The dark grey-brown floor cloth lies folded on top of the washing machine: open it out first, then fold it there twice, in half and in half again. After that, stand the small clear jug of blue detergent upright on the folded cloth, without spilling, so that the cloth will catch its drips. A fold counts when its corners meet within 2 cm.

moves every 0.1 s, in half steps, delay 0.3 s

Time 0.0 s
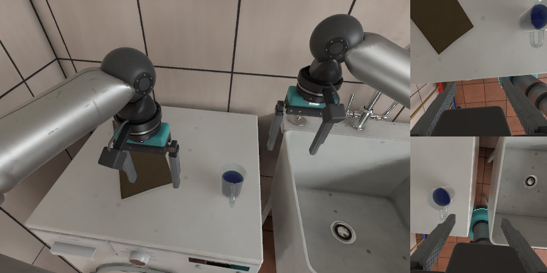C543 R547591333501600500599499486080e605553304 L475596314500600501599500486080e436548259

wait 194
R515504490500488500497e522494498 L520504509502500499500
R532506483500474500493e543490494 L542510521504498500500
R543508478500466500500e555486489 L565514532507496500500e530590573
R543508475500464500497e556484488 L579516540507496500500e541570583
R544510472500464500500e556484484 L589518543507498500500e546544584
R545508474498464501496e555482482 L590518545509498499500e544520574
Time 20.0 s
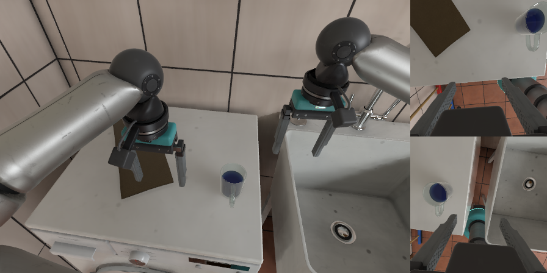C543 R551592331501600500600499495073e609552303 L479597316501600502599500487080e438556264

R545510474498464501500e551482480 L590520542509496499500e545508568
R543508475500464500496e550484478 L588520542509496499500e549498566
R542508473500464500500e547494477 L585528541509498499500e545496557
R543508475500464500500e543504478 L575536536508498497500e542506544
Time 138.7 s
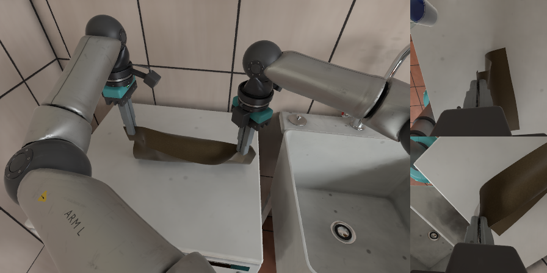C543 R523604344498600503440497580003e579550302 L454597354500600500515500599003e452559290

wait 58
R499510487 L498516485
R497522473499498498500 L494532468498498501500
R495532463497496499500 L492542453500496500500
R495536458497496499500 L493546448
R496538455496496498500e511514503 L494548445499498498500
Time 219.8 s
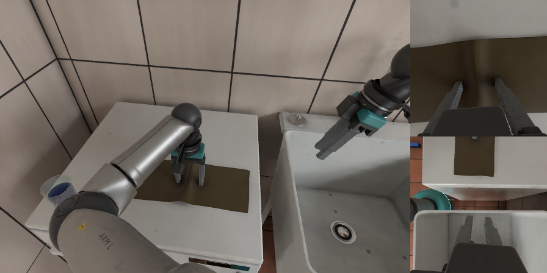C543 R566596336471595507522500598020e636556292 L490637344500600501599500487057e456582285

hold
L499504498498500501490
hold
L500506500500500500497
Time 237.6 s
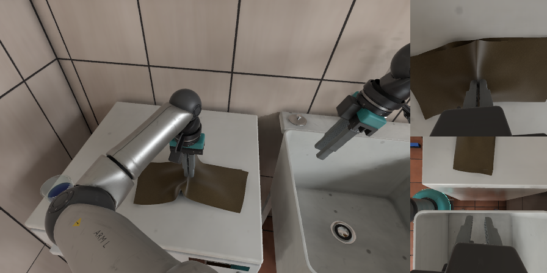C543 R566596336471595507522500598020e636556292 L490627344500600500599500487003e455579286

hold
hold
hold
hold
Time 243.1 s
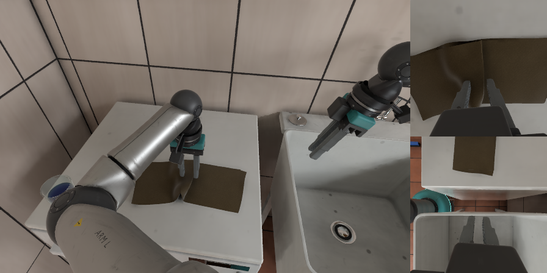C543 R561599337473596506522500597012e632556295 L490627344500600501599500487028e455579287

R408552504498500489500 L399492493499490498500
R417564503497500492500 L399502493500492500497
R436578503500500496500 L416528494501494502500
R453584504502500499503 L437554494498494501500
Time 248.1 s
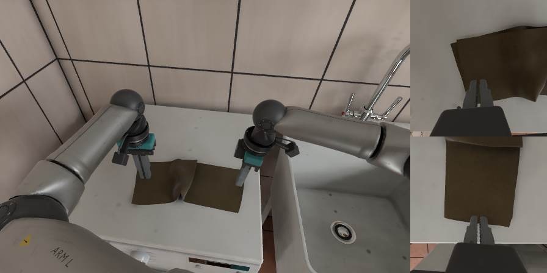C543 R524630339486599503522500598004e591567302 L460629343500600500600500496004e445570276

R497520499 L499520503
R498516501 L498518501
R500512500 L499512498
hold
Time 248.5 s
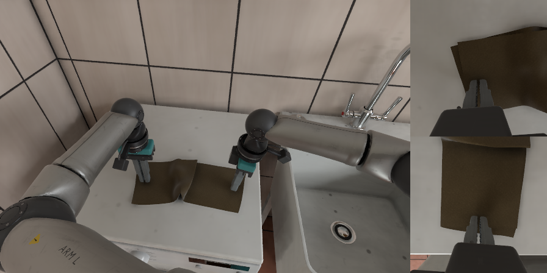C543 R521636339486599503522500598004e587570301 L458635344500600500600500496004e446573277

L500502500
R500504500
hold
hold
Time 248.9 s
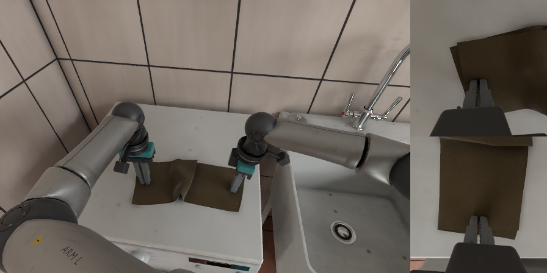C543 R521638339486599504522499598004e587571301 L458637344500600500600500496004e447573277

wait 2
R502504499 L498502501
R510502496 L490502506500506500500
R520502494 L481502512500510500500
R523502495 L479502516500512500500
R521502496 L480502517501512502500
R518502495 L481502519501512502500
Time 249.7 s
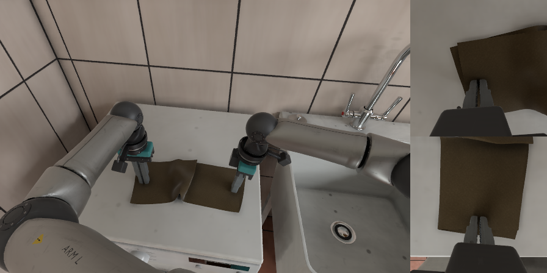C543 R522638339486599504522499598004e587571301 L456637345500600500600500494004e447574277

R516502495 L485502517500510500500
R513502494 L487502517500510500500
R511502495 L487502517500510500500
R508502497 L491502513
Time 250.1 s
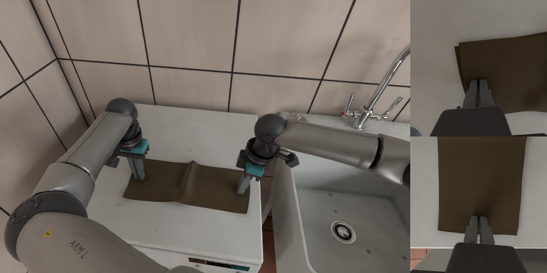C543 R526638337486599504522500598004e593572301 L453637348500600500599500485004e449574280

hold
hold
hold
hold
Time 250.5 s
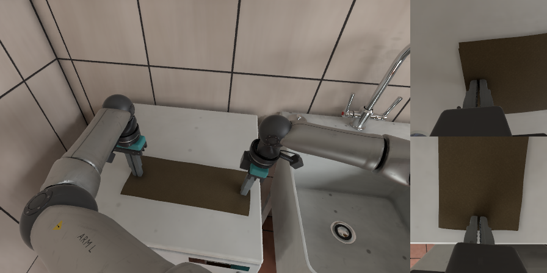C543 R528638337486599503522500598004e595572301 L451637351501600500598499480004e451575283

L498502501
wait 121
R503482501499500498504 L498488501
R506464501500500500510 L500472500501500502508
R508448502501496502500 L506456498
R515446502503490501508 L512448493500500500518
R514456503503480501500 L524448485
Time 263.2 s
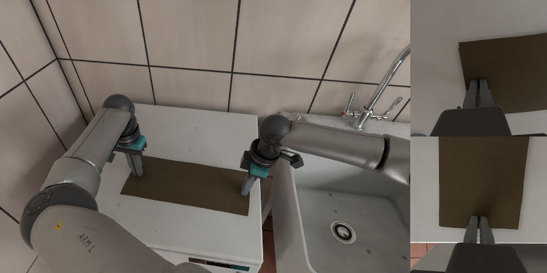C543 R528637337487599503522500598005e596571302 L451636351500600500598500480004e451574283

R512470504504470502509e521476503 L537454477499500498513
R512474504507466503500e521478503 L552470467499498498500
R514474508507464503509e523484500 L562486459500498500514
R513474506507464503500e519488500 L567496456500498500500
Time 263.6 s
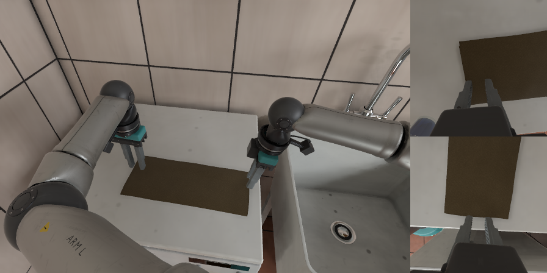C543 R531626337486599504514498599021e600566303 L453626349500600500598500479022e448571282

R514474508507466503508e521488499 L568498455499498498514
R513474506507466503500e518492498 L568498455
R513474506507466503509e518492498 L568498457499498498511
R515476505507466503500e521488499 L563498461
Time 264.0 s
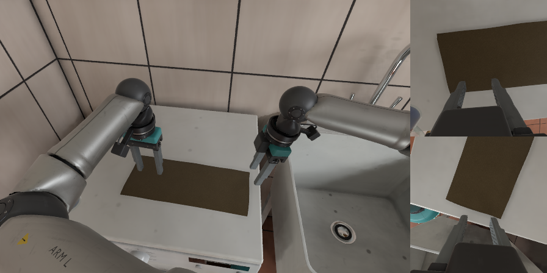C543 R534621338483598504488494599039e604562303 L466622341499600501598501480045e445569277

R516474507507466503505 L554498466499498498504e500502500
R513478506506472501500 L541498474
R508482505504478502500 L524500482
R504492502503488501500 L511502491
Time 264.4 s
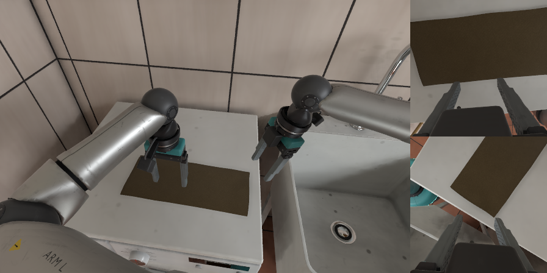C543 R537615339479598504463489592055e608560303 L480621332499600501598501482064e444569275

hold
hold
hold
L501500502
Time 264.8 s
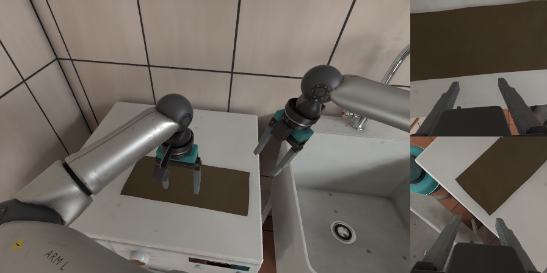C543 R539611340477597503449485585060e610558303 L486621328500600500598500482068e444569275

hold
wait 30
R500502500503488501500 L499514498
R500502500506476501500 L497530499
R500504500508470502500 L496538498
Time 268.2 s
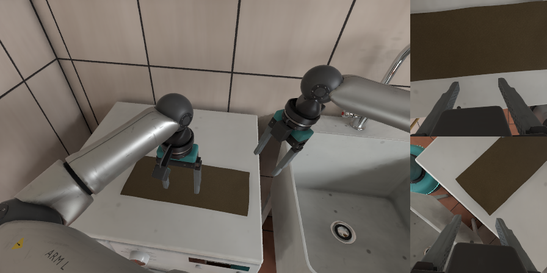C543 R539611340478597503449485585060e610558303 L486621328500600500598500482068e444569275

R500504500510468501500 L497538499
R500504500510466501500 L498538497
R500504500508466502500 L499534498
R500504500508468502500 L499524498
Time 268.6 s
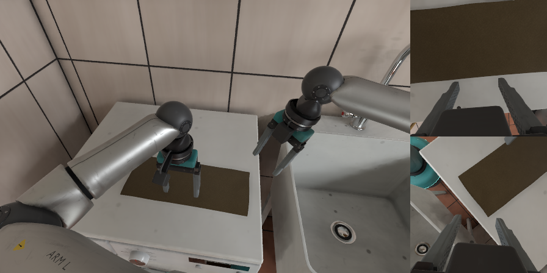C543 R539612340477597504437482576060e611559303 L486626328500600500598500482068e444570274

R500504500508466502500 L500516500
R500502500511466503500 L500514500
R500502500511468503500 L500514500
R500504500510466501500 L500514500
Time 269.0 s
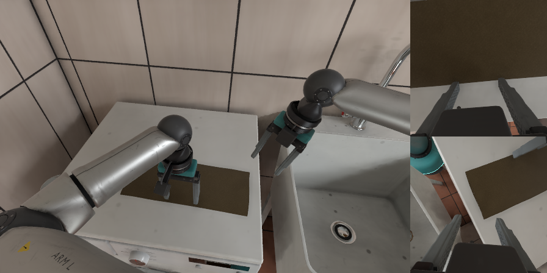C543 R539613340475597504421477556060e612560302 L485633327500600500598500483068e444572273

R500504500508468502500 L500514500
R500502500507474503500
R500502500506480501500
R500502500503488501500
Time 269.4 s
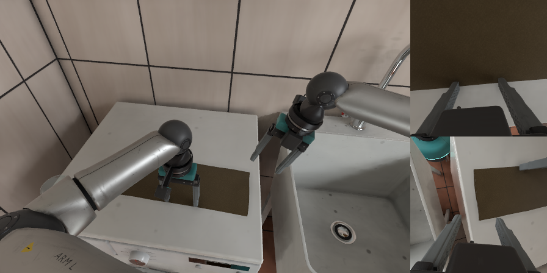C543 R539613340473596505409473532060e613561302 L485636327500600500598500482068e444573273

hold
hold
hold
hold
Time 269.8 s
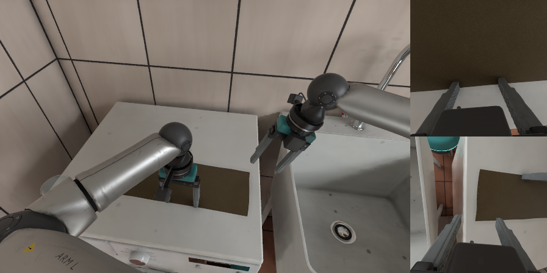C543 R539614340471596504406471517060e614562302 L485637327500600500598500482068e445574273

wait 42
L500502500
hold
hold
hold
hold
L500502500500498500490
hold
hold
hold
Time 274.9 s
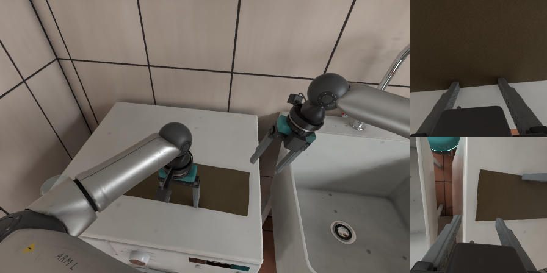C543 R539614340471596504406471517060e614562302 L485638328500600500598500483068e445574273

L500502500500500500490
hold
hold
hold
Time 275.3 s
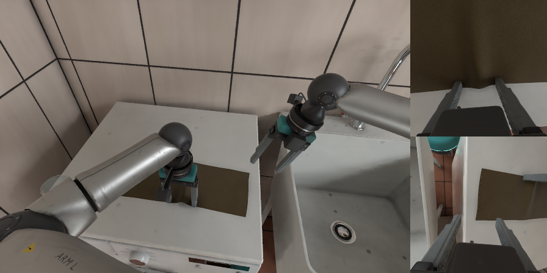C543 R539614340471596504406471517060e614562302 L485638328500600500599500483054e445574273

L499502498498502501490
L499502498498502501490
L500502500500500500500
hold
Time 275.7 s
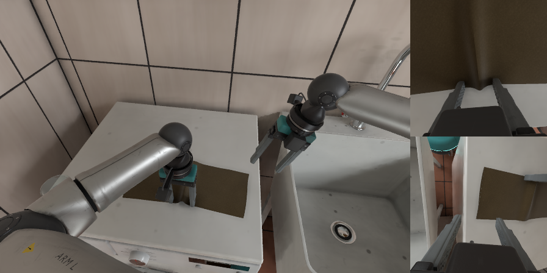C543 R539614340471596504406471517060e614562302 L485638328500600501599500483044e445574273

hold
L500502500500500500490
L500502500500500500490
L500502500500500500490
hold
L500502500500500500490
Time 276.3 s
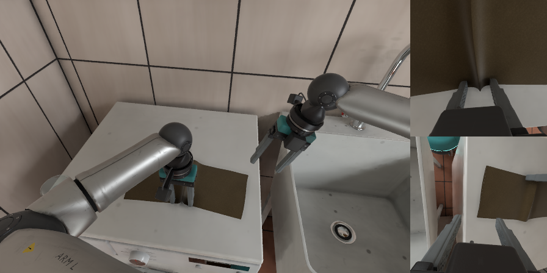C543 R539614340471596504406471517060e614562302 L485638327500600500599500483036e445574273

hold
hold
L500502500498500501503
L500502500498500501491
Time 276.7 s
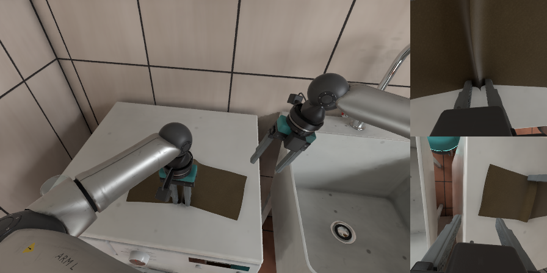C543 R539614340471596504406471517060e614562302 L485638328500600501599500483019e445574273

L500502500500500500490
L500502500500500500490
hold
R500500500 L500502500500500500495
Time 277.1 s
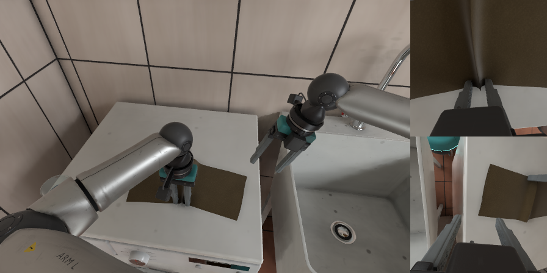C543 R539614340471596504406471517060e614562302 L485638328500600500599500483019e445574273

L500502500500500500495
hold
hold
hold
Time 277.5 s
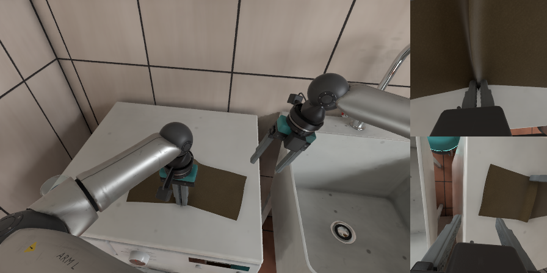C543 R539614340471596504406471517060e614562302 L486638327500600500599500483005e445574273

L499502498500500500507
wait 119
R484490501 L504488495
R467480504 L509474487
R457476506 L512468485
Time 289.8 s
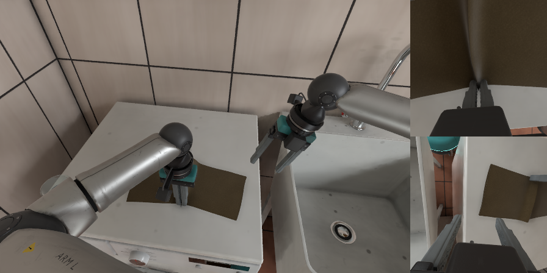C543 R539614340471596504406471517060e614562302 L485638327500600500599500483005e445574273

R457478506 L514468484
R455484504 L520466483
R453490504 L525466480
R450496503 L530466476
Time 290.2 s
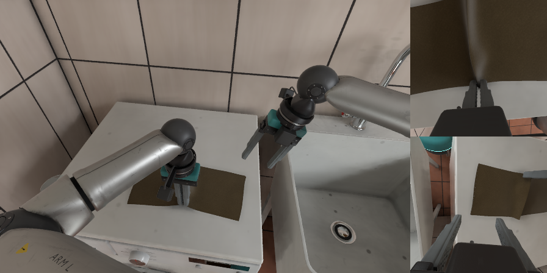C543 R532610341471596504406471517060e608560303 L487632325500600500599500483005e444572273

R452502502 L533466474
R456504502 L533466474
R463504502 L533468474
R478502502 L529472479
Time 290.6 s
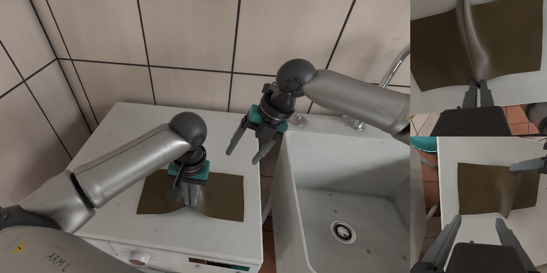C543 R521608342471596504406471517060e598558304 L493625320500600501599501483005e444571273

L524478482
L512488490
R500500500 L504496495
L500500500
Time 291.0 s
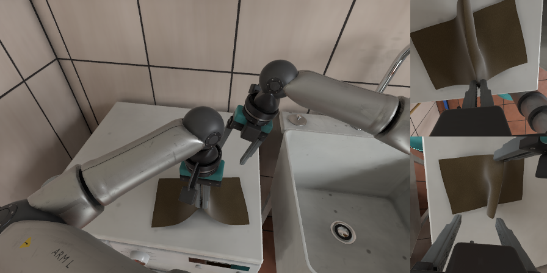C543 R515609342471596504406471517060e590558304 L499618315500600501599500483005e445571276

hold
hold
hold
hold
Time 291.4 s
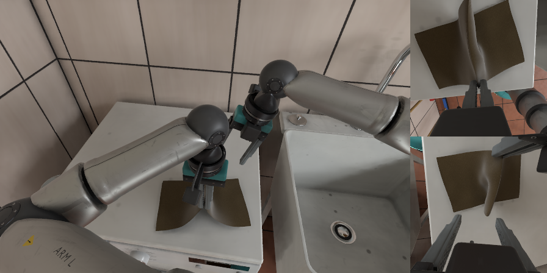C543 R515609342471596504406471517060e590558304 L500617314500600500599500483005e446571276

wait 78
R481514496502496506500
R462530493503494512500e492518498
R455538493504494514500
R460538497505496511500
R468538499503498508500
R477538500
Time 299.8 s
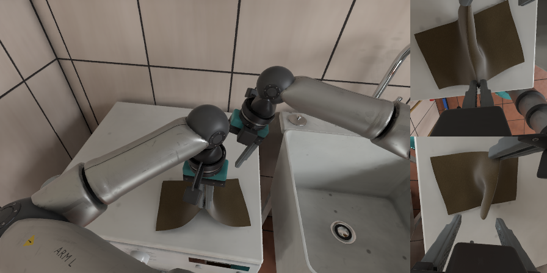C543 R511612341467594504407466514060e589560303 L501617314500600500599500483005e446571277

R482538502
R484536501
R487536501
R487532501
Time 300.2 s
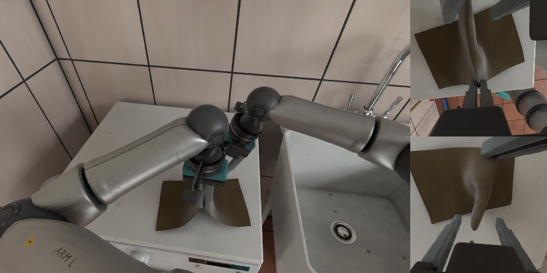C543 R504620341461592505409461511060e585566302 L500617314500600500599500483005e446572277

R491520501
hold
hold
hold
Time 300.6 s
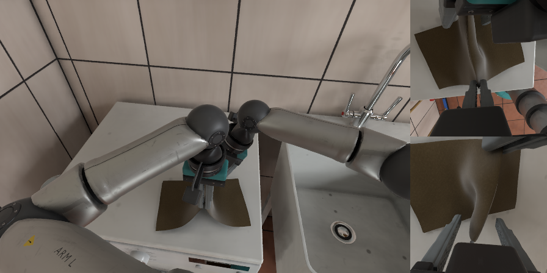C543 R501628341461592505409461511060e581569300 L500617314500600500599500483005e446572277

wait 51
R500500500500500500491
hold
hold
hold
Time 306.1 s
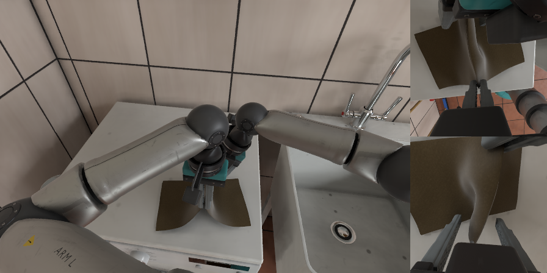C543 R500629341461592506409461511060e580570300 L501617314500600500599500483005e446572277

R500500500500500500490
hold
R500500500500500500490
hold
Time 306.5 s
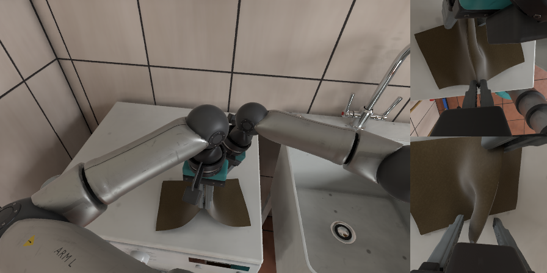C543 R500629341461592506409461511051e580570300 L501617314500600500599500483005e446572277

R500500500500500500489
hold
R500500500500500500489
hold
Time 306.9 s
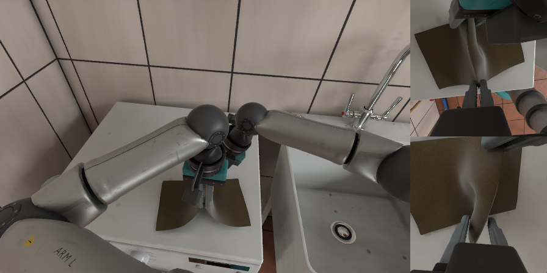C543 R500629341461592506409461511032e580570300 L501617314500600500599500483005e446572277

hold
hold
R500500500500500500494
hold
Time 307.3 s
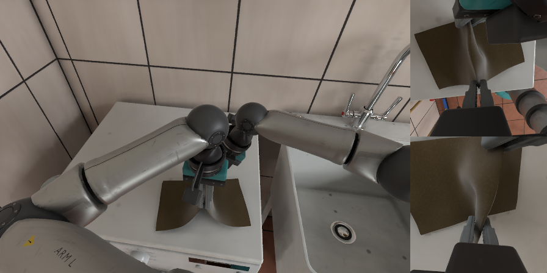C543 R500629341461592506409461511012e580570300 L501617314500600500599500483005e446572277

hold
hold
R500500500500500500497
hold
hold
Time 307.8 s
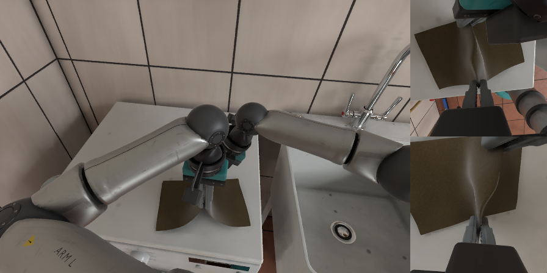C543 R500629341461592506409461511006e580570300 L501617314500600500599500483005e446572277

R500500500500500500506
hold
hold
hold
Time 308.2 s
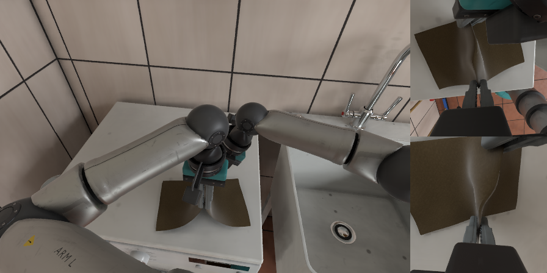C543 R500629341461592506409461511005e580570300 L501617314500600500599500483005e446572277

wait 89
R502480503500502500500 L501486502504500502500
R503458505502504499500 L500472504505500504500
R504446507502506499500 L502464506507500507500e503482517
R503442505502506499500 L503462508507500507500e503474519
R504438507503506501500 L499458510507502507500e506476520
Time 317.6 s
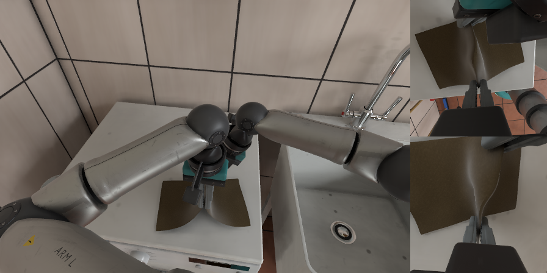C543 R501627342461592506409461512006e581569300 L501616314499600501599501483005e446571277

R508440509503508501500 L500456512507504507500e506480520
R511438514503512501500 L500448514510508508500e507470522
R513436518504514502500 L500442519511512510500e508464524
R516444521505518504500 L500446526509516511500e512466526
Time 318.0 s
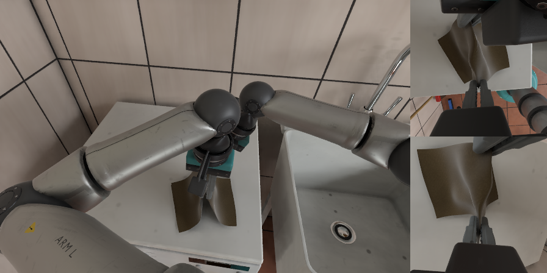C543 R501615343462592510409461515006e583562302 L501608316494600507598507483005e447567281

R519454523505520504500 L499454532508520509500e511470521
R518470522504524502500 L497470533508524509500e506476513
R516484518502528503500 L496484528510528508500e498478501
R516492518503528505500 L496492528509530506500e494484494
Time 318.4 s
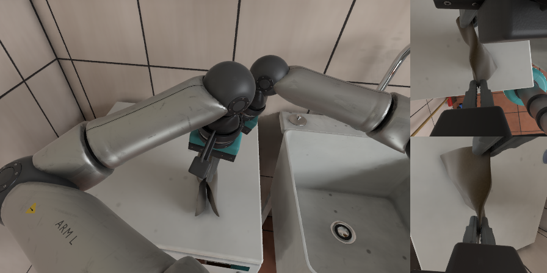C543 R504602347461591516412458523006e586556304 L501596320488598515596515475005e449560286

R519494519505528504500 L496496531509530506500e497492495
R517496520502530503500 L495498534509530506500e497498495
R517496520502530503500 L495498534509530506500e501498497
R520498521502530503500 L495498534509530506500e496496493
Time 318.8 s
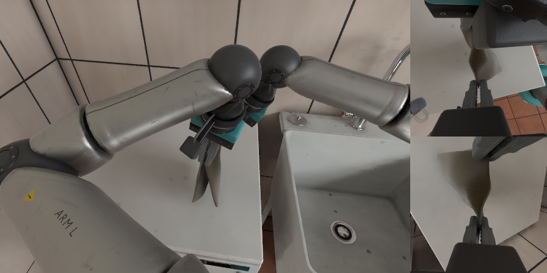C543 R508597351463589526419455539006e590553304 L500591326486596524588523458005e449555287

R520498521502530503500 L496498535510530508500e497498495
R518500522502530503500e506492501 L496498535510530508500
R517500520504528502500 L498498534509528506500
R517498520505528504500 L498498534509528506500
